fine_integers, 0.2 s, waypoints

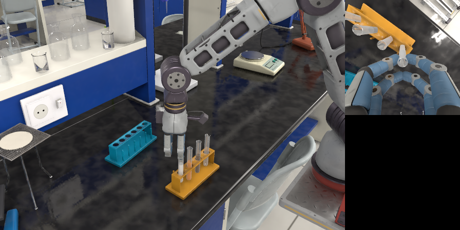R 641 359 1047, 0 -1 -100, -58 82 -1, 8, tips 19 -11 145, 18 13 145, -18 5 142, -18 -5 142. Base. Camera 140 970 1655, 55 -66 -52, -77 -64 0
64137,35885,104750,9522,-29930,102,815,1857,-1137,14490,1842,1279,14513,-1842,456,14190,-1842,-459,14190,0,0,0

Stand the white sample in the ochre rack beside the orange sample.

64140,35887,103150,9526,-29956,83,0,1857,2046,12497,1842,-3149,11311,-1842,-2979,11602,-1842,2977,11602,2,-12,0
